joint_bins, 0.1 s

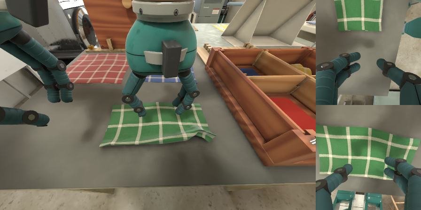R joints 93 34 -88 115 -99 76 -1, 329 -5 60, 0 0 -100, 20 -98 0, 59, tips 0 -39 146, 12 38 147, -12 38 147. L joints 97 69 -95 139 -96 69 -89, 299 174 101, 0 0 -100, -100 -2 0, 30, tips 0 24 146, 12 -23 147, -12 -23 147. Torso joints 475. Base. Head 0 48. Camera 187 0 226, 67 0 -74, 0 -100 0

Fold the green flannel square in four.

125 126 126 125 124 127 136 120 128 128 128 128 128 128 128 128 128 128 128 128 128 128 128 128 62 128 128 128 128 128 128 128 128 128 128 128 128 128 128 128
